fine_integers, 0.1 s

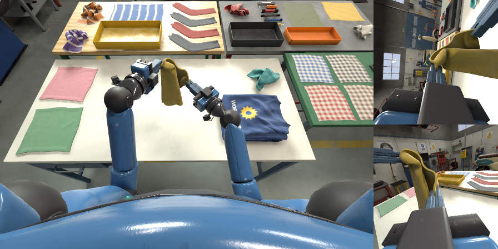R 569 -11 1131, 75 66 1, 66 -75 0, 3. L 576 105 1230, 90 -37 -24, -24 7 -97, 4. Base. Head 0 62. Camera 95 0 1666, 47 0 -88, 0 -100 0
56914,-1121,113094,-17892,-6755,-18095,293,57557,10493,123045,-11709,16916,-13448,414,0,0,0,-3,10784

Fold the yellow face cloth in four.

56920,-1803,116101,-18324,-6694,-17935,15,57487,11613,121118,-11997,16937,-13782,46,8,-15,4,-3,10780
